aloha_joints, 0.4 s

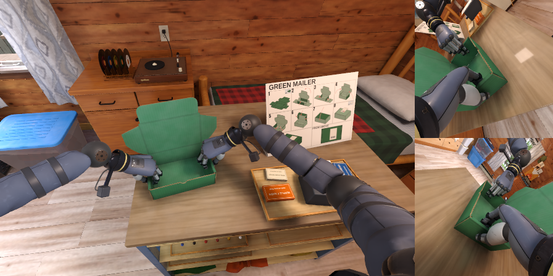R joints 40 34 -45 83 89 -68 -71, 537 -113 53, 13 18 -98, -7 98 17, 13, tips 17 29 127, 22 57 126, 6 56 124, -10 41 60, -22 40 54. L joints 64 42 -86 91 94 -46 -55, 522 107 39, 16 1 -99, 1 100 1, 3, tips 15 -40 125, 23 -59 125, 6 -57 123, -10 -44 55, -22 -42 51. Torso joints 760. Base. Head -12 46. Camera 125 -18 632, 68 -15 -72, -22 -98 0
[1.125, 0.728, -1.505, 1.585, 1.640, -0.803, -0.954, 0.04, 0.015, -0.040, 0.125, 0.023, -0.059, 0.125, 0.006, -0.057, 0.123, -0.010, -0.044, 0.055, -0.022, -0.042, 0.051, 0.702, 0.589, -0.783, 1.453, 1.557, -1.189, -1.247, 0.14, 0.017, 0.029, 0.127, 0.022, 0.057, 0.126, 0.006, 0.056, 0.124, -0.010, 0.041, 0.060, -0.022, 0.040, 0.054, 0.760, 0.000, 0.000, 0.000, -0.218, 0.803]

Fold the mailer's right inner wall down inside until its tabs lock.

[1.108, 0.720, -1.507, 1.557, 1.657, -0.804, -0.982, 0.00, 0.019, -0.074, 0.108, 0.022, -0.046, 0.120, 0.006, -0.046, 0.118, -0.010, -0.043, 0.057, -0.022, -0.042, 0.051, 0.691, 0.580, -0.766, 1.419, 1.597, -1.194, -1.293, 0.00, 0.019, 0.070, 0.110, 0.021, 0.041, 0.119, 0.006, 0.045, 0.118, -0.011, 0.041, 0.061, -0.021, 0.041, 0.055, 0.759, 0.000, 0.000, 0.000, -0.219, 0.803]
